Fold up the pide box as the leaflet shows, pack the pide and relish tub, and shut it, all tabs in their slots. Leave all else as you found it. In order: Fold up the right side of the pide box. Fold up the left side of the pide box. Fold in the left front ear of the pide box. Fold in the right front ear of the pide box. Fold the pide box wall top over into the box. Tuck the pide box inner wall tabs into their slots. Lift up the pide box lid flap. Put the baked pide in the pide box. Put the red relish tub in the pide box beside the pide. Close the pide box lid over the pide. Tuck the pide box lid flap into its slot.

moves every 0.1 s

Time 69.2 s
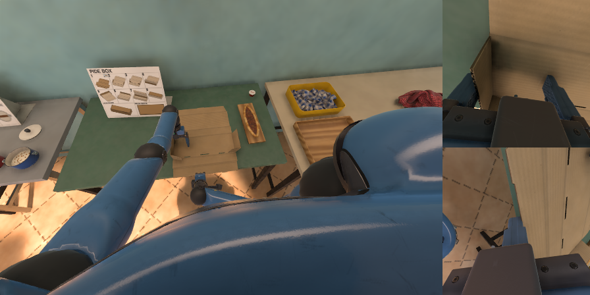C562 R475701315492579561490439578000e557651262 L438697360501595470599503512094e442613303

R499485507
R498483509
R498481511500500500500
R497481513
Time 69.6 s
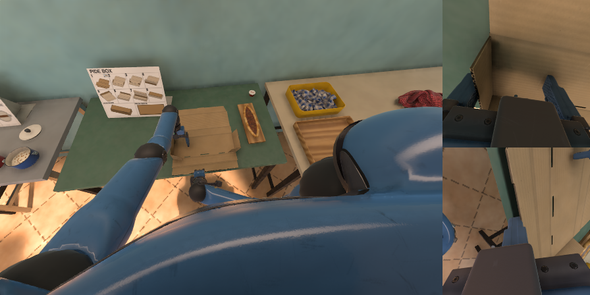C562 R475693317492579560489439579000e557651262 L438697360501595470599503512094e442613304

R497482515
R496483517499500500500
R496484516
R497490512
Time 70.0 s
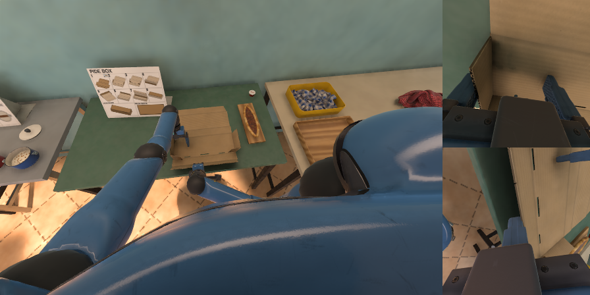C562 R474686322493580559489440580000e553651262 L438697360502595470599502513094e442613303

R497496507500500501500
hold
hold
R497494510499500500500
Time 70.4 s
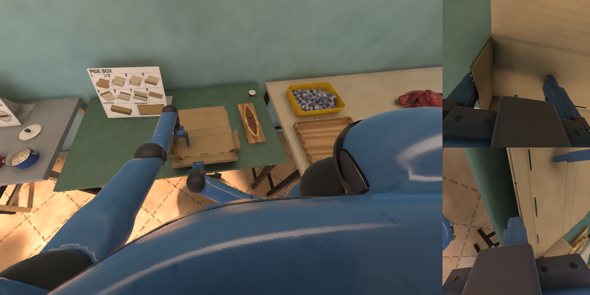C562 R474685323493581559489441580000e553651262 L438697360502595470599502513094e442613303

R496489516497499500500
R496487519495499500500
R496487520494500500500
R496489520494500500500
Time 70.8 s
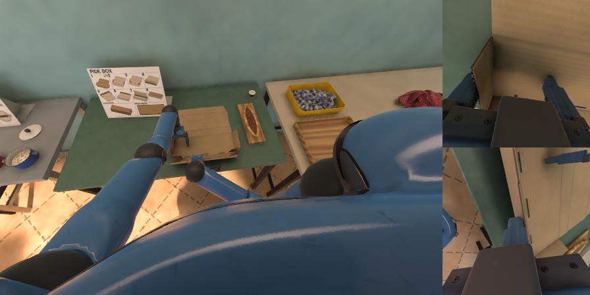C562 R474679328494585552488447584000e547651265 L438697360501595470599503513093e442613304

R496491520494500500500 L501514494
R496493521493500500500
R496495522493500499500 L501515494
R496497521493500499500
